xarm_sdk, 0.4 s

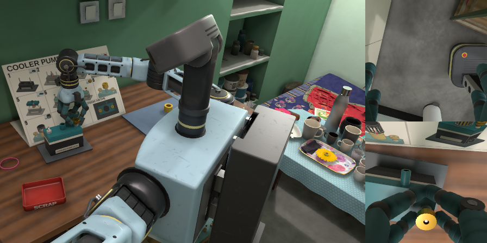R 583 -203 113, 0 0 -100, -29 -96 0, 0, tips 18 -6 130, 19 5 131, -19 17 131, -19 -18 131. L 337 472 221, 0 0 -100, 0 -100 0, 112, tips 19 66 131, 19 -66 131, -19 -66 131, -19 66 131. Base. Camera -160 576 811, 32 -78 -55, -89 -44 11
right.set_servo_cartesian([582.7, -202.8, 113.4, 179.7, 0.0, -16.6])
right.set_gripper_position(0)
right.move_thumb(18.1, -6.3, 130.4)
right.move_index(18.6, 4.7, 130.7)
right.move_middle(-18.6, 17.3, 130.9)
right.move_ring(-18.6, -17.5, 130.6)
left.set_servo_cartesian([337.1, 472.0, 220.6, 179.9, 0.1, -0.1])
left.set_gripper_position(850)
left.move_thumb(18.6, 66.1, 131.0)
left.move_index(18.6, -66.1, 131.0)
left.move_middle(-18.6, -66.1, 131.0)
left.move_ring(-18.6, 66.1, 131.0)
base.move(0.0, 0.0, 0.0)

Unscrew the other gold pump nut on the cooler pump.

right.set_servo_cartesian([584.2, -202.0, 114.0, 179.6, 0.0, -11.7])
right.move_thumb(18.1, 3.0, 126.1)
right.move_index(18.6, -10.7, 122.5)
right.move_middle(-18.6, 0.3, 124.4)
right.move_ring(-18.6, -1.2, 124.2)
left.set_servo_cartesian([337.2, 471.9, 220.7, 179.9, 0.1, -0.1])
base.move(0.1, 0.0, 0.0)
